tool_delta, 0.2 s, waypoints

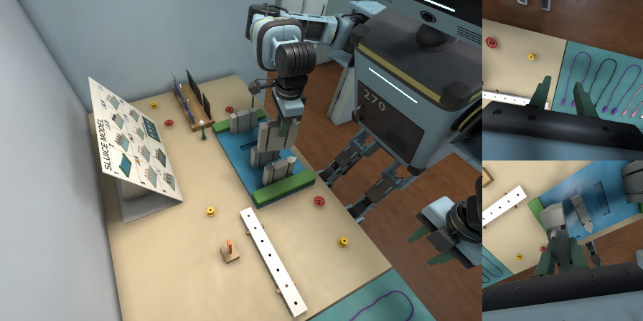R 120 506 506, 0 100 -1, -18 1 98, 26. L 391 525 175, 0 100 0, 44 0 -90, 41. Base. Camera 757, 1 79 61, 100 -1 0

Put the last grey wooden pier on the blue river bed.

R511551500500500489475 L501499500501499500500 B500500500
